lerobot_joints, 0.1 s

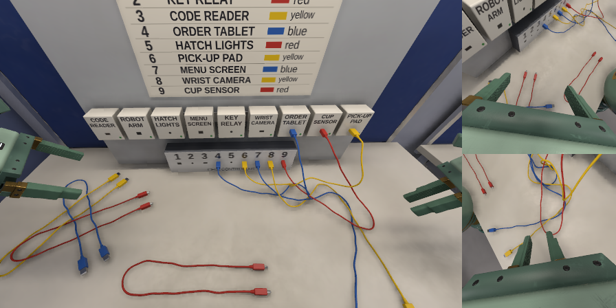R joints -5 62 37 110 151 -135 1, 352 -436 145, 8 51 -86, 90 -41 -16, 30. L joints 107 92 -89 122 137 -75 -16, 424 316 215, 29 -57 -77, -89 -45 0, 110. Torso joints 280. Base. Head -3 44. Camera 172 -4 499, 72 -4 -70, -5 -100 0
{"right_j1.pos": -5.1, "right_j2.pos": 62.3, "right_j3.pos": 36.5, "right_j4.pos": 109.8, "right_j5.pos": 151.3, "right_j6.pos": -135.1, "right_j7.pos": 1.4, "right_grip.pos": 27, "left_j1.pos": 106.6, "left_j2.pos": 91.5, "left_j3.pos": -89.3, "left_j4.pos": 121.7, "left_j5.pos": 137.3, "left_j6.pos": -74.5, "left_j7.pos": -16.0, "left_grip.pos": 100, "t1.pos": 279.9, "forward.pos": 0.0, "left.pos": 0.0, "turn_left.pos": 0.0, "pan.pos": -3.0, "tilt.pos": 44.1}

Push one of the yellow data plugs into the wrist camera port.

{"right_j1.pos": -8.7, "right_j2.pos": 64.2, "right_j3.pos": 36.6, "right_j4.pos": 110.1, "right_j5.pos": 152.5, "right_j6.pos": -134.2, "right_j7.pos": -8.0, "right_grip.pos": 27, "left_j1.pos": 106.4, "left_j2.pos": 91.5, "left_j3.pos": -89.4, "left_j4.pos": 121.7, "left_j5.pos": 137.1, "left_j6.pos": -74.3, "left_j7.pos": -16.2, "left_grip.pos": 100, "t1.pos": 281.2, "forward.pos": 0.0, "left.pos": 0.0, "turn_left.pos": 0.0, "pan.pos": -3.1, "tilt.pos": 44.0}
